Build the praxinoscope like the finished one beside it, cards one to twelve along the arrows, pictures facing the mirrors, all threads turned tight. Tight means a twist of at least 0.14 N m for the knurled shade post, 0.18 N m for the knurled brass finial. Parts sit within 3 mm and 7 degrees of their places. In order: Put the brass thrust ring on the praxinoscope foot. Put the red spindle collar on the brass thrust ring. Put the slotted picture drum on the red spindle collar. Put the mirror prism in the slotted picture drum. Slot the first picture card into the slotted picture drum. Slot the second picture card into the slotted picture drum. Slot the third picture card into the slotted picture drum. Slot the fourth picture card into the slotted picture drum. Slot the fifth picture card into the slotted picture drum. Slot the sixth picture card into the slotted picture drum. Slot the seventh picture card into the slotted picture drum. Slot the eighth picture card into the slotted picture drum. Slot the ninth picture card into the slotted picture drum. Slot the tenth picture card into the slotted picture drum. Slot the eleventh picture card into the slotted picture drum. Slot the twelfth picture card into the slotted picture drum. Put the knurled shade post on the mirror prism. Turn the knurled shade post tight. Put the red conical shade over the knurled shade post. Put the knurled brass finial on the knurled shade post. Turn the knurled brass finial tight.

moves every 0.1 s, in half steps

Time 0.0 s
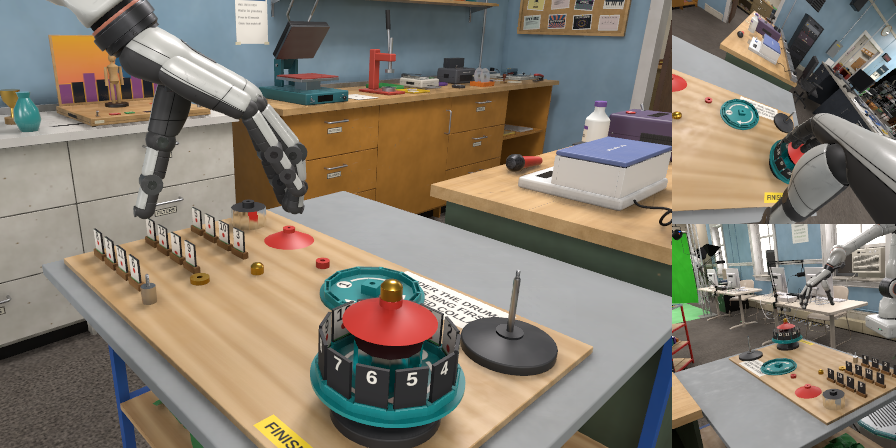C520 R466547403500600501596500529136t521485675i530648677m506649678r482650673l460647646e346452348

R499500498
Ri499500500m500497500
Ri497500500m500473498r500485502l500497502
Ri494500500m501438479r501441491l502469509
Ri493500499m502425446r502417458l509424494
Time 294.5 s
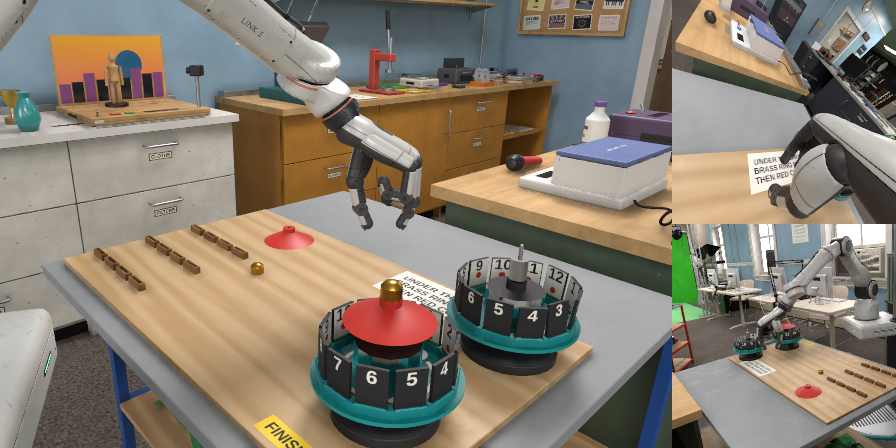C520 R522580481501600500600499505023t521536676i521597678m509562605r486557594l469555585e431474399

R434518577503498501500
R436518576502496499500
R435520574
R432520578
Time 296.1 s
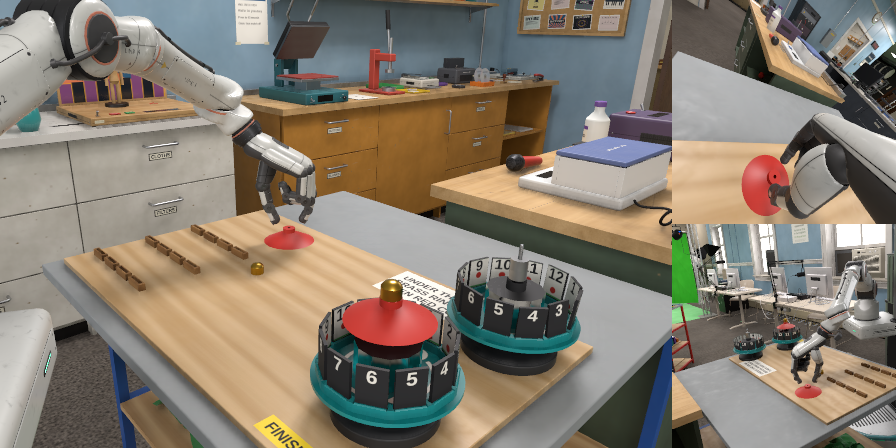C520 R477598535502600500599498510023t521536676i521597678m509562605r486557594l469555585e416504430

hold
hold
hold
hold
hold
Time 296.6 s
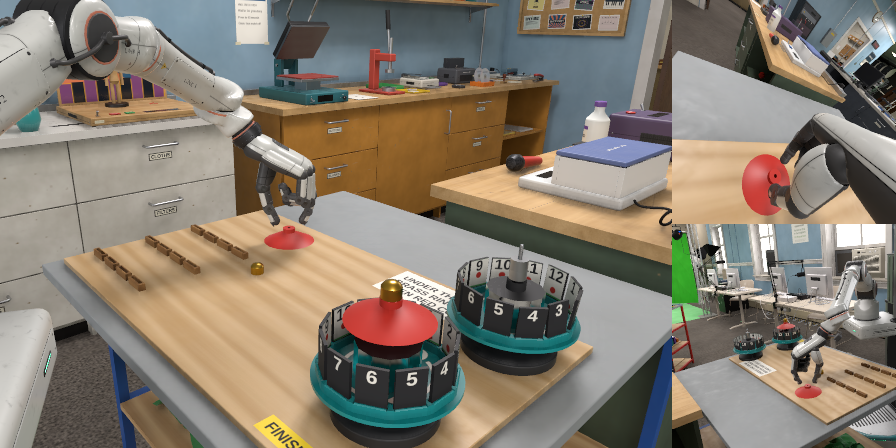C520 R477598535502600501599498510023t521536676i521597678m509562605r486557594l469555585e416504430

R500516496
R500530496500498500500
R500524496
R498504496
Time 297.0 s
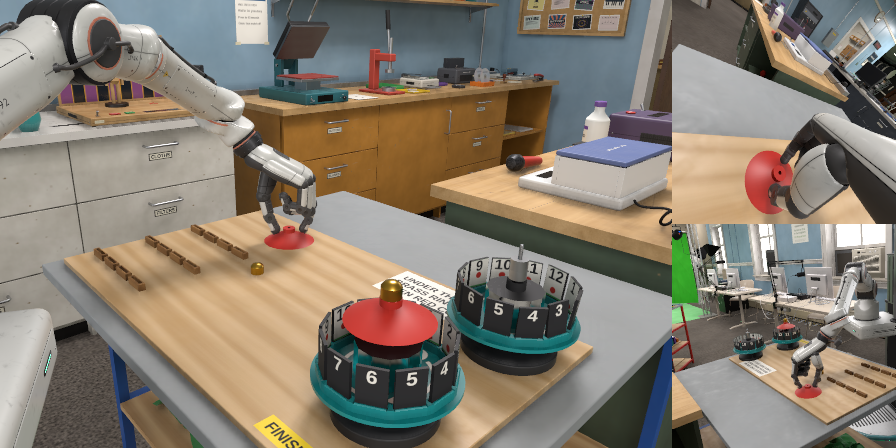C520 R477603534502600500599498511023t521536676i521597678m509562605r486557594l469555585e417506431

hold
hold
R499498498t501501500i500499500
Rt501504500i500496500
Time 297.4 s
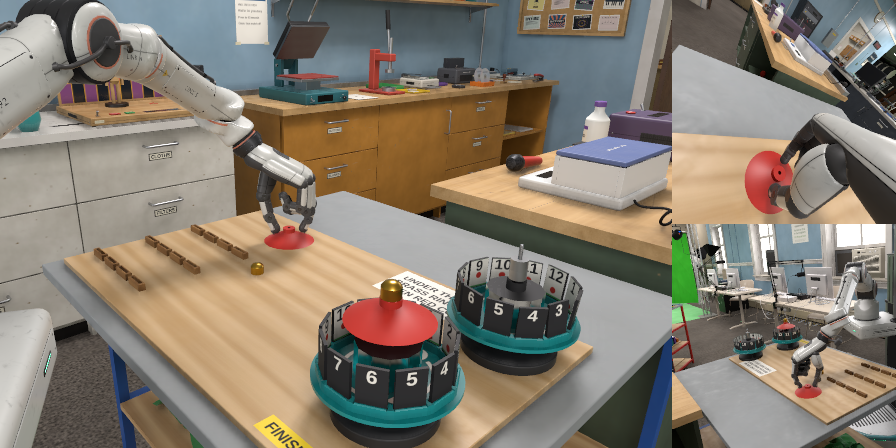C520 R477603534502600501599498511022t521536676i521597678m509562605r486557594l469555585e417506431

hold
Ri500496500
Rt500502500i500496500
Rt500502500i500496500
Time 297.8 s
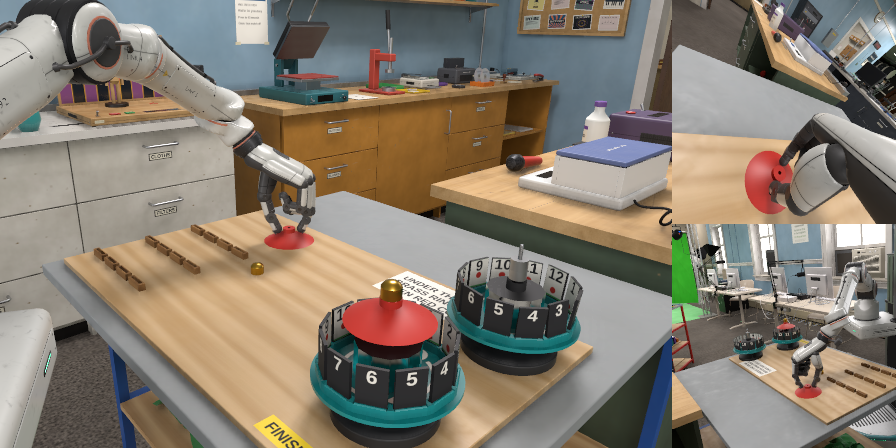C520 R477603534502600501599498511016t522540676i522592678m509562605r486557594l469555585e417506431

Rt500503500i500496500
Ri500496500
Rt499503500i500496500
Rt499503500i500496500
Rt500499500i500499500
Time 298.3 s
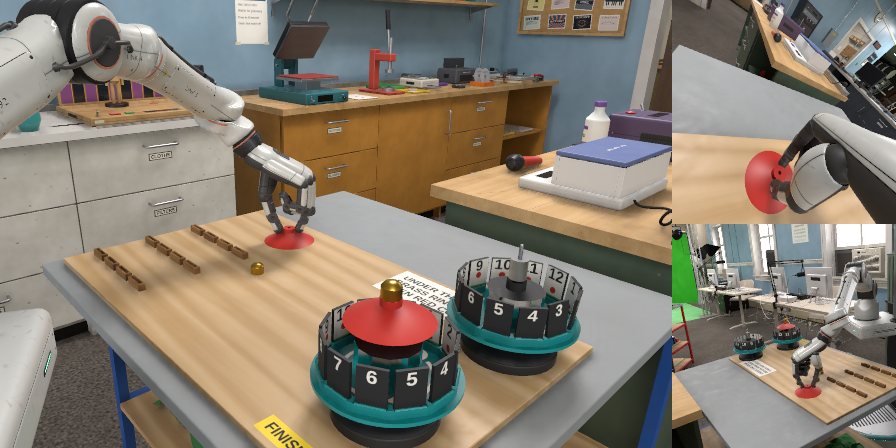C520 R477603534502600501599498511011t521543676i522588678m509562605r486557594l469555585e417506431

Rt501503499i501495498m500500499r500501499l501501499
Rt501508498i501491497m500500495r500500496l501501496
Rt501512497i501489497
R499494498m500500495r500500496l501501496
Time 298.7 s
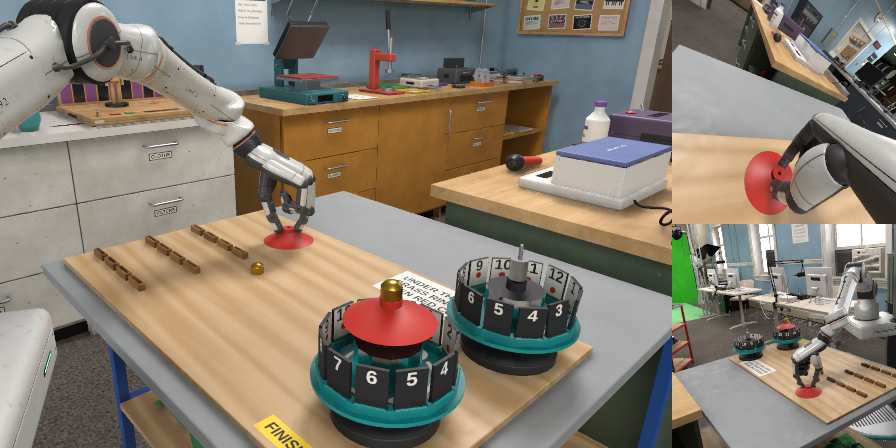C520 R477603534502600501599498511010t521543676i522585677m509562601r486557590l470556582e417506431

R499476498t501512497m500500496r500500496l501501496
R500454496500498500500m500500496r500501496
R510432484500496500500m500500496r500501496l500501497
R522428468500494500500t502512497m500500496r500501496l500501497
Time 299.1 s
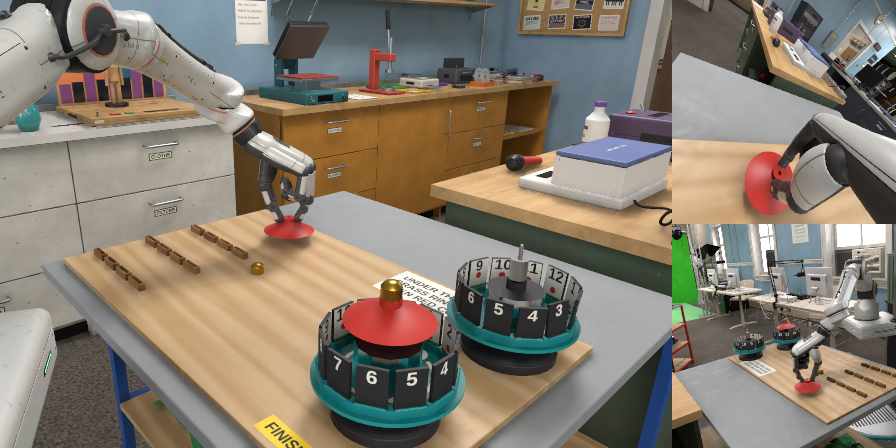C520 R478595533502600501599498513009t521543676i522585678m509563596r486557586l470557577e417501428

R544440446500490500500m500500496r500501496l500501497
R558462425498488501500m500500496r500501496l500501497
R567470416499488503500m500500496l500501497
R565470417501488502500m500501497r500502498
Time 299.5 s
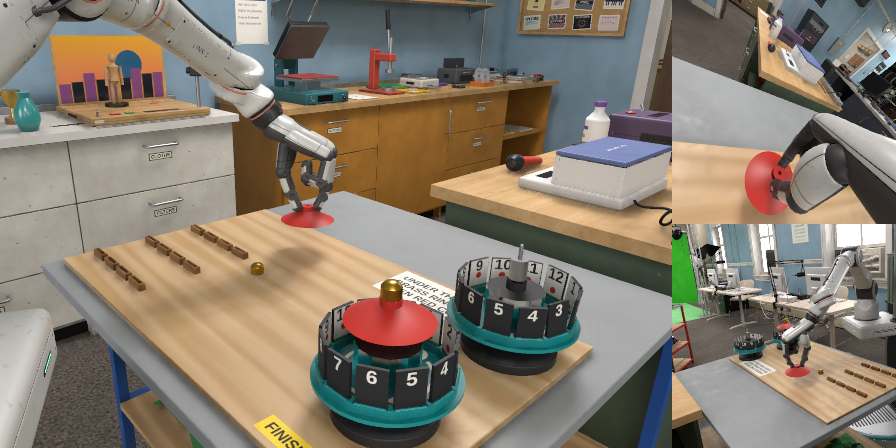C520 R490585519501600500598499521009t521544676i522586678m509563591r486558581l469559573e421485416

R565470417500488500500
R569470415500488500500
R568470418500488500500r499502499
R567470416500488500500
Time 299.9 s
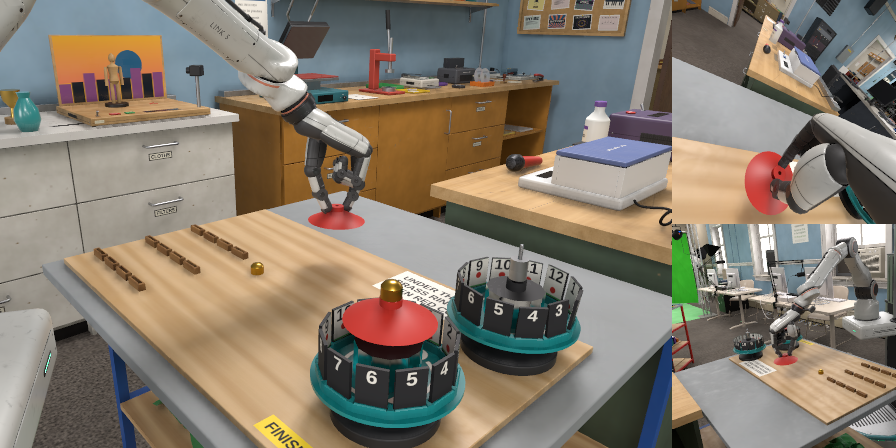C520 R505579501501600501595499531010t521544676i522586678m509564590r486560580l469559572e425475403

R565470417500488500500
R567470416499488498500
R569470415499488498500
R567470416500488500500
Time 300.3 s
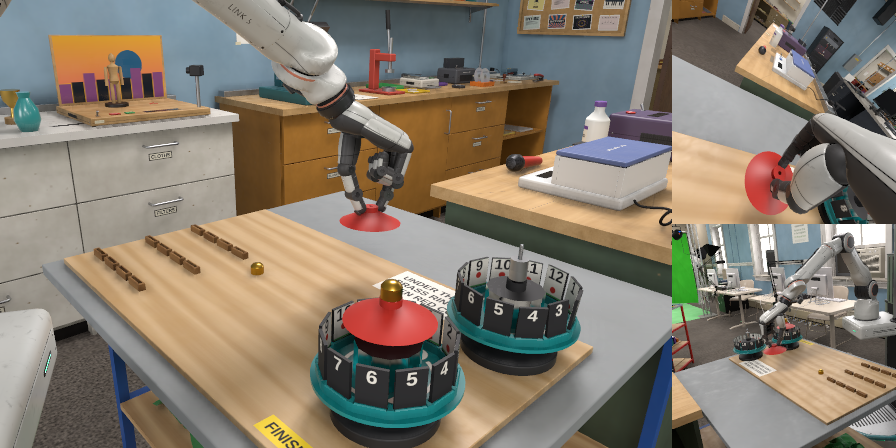C520 R520573483502600501592498540010t521544676i522586678m509564590r486561579l469559572e429469392

R565470417500488500500
R567470416500488500500
R567470416500488500500
R569470415500486500500
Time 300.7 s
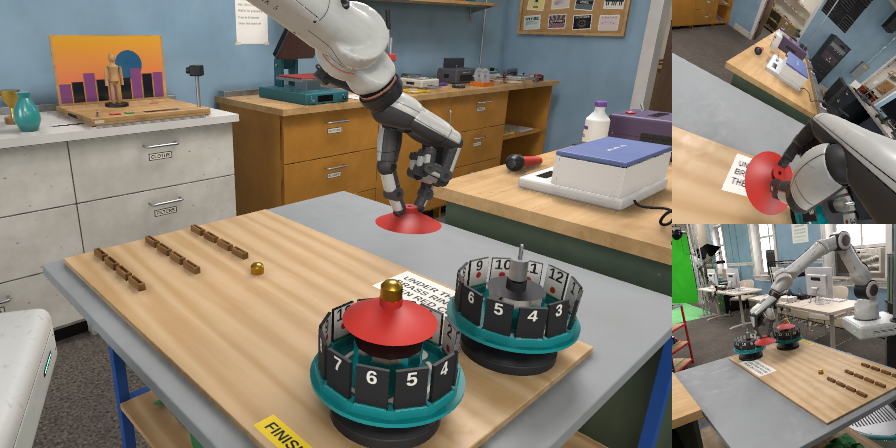C520 R535567465501600501587498548010t521544676i522586678m509564590r486561579l469559572e433466383

R569470415500486500500
R566470419500488500500
R567470416499488498500
R567472416500488500500t503511498m500500499
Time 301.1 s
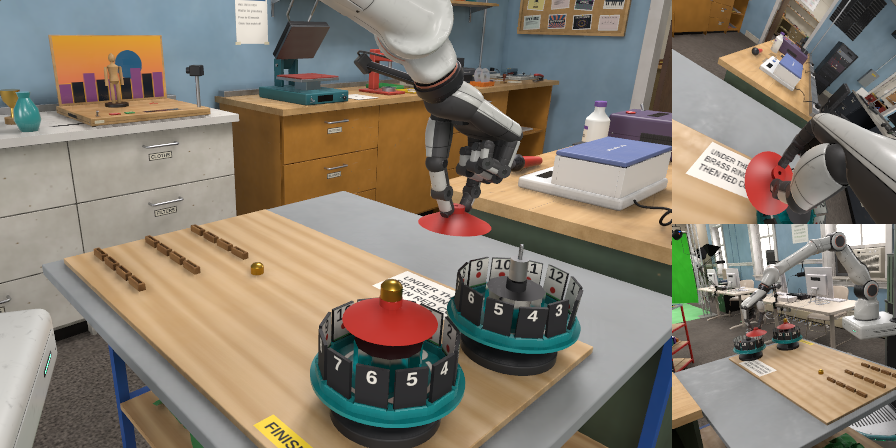C520 R550561447501600501582498557010t521544676i522586678m509564590r486561579l469559572e438467376

R569472415502488499500
R564472420502488499500
R552478431500488500500
R540486446499492498500
